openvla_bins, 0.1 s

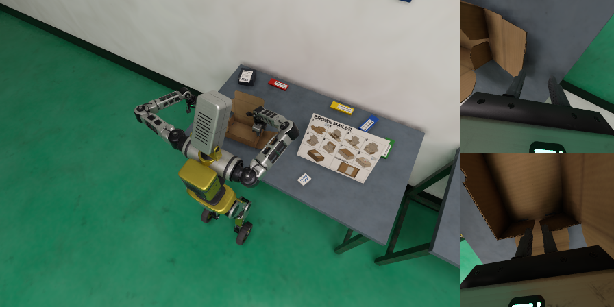R 190 -137 1637, 10 49 87, 45 -80 40, 20. L -195 -296 1739, 42 39 82, -83 -21 52, 46. Base. Camera 1459, -9 -48 -87

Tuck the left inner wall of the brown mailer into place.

128 128 128 128 128 128 48 128 128 128 128 128 128 107 128 128 128
